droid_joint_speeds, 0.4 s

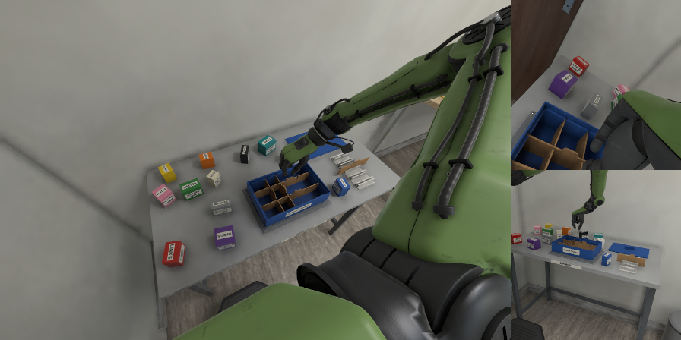R joints -46 123 104 38 60, 412 -299 168, 2 8 -100, 17 98 8, 4, tips 15 33 124, 15 61 125, 7 44 74, -10 40 66. Torso joints 741. Base. Head -25 52. Camera 118 -31 669, 56 -26 -79, -42 -91 0

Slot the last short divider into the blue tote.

[-0.05, -0.40, -0.54, 0.01, 0.43, 0.94, 0.000, 0.000, 0.000, 0.000, 0.000, 0.000, 0.000, 0.000, 0.000, 0.000, 0.000, 0.000, 0.000, 0.000, 0.000, 0.000, 0.00, 0.00]
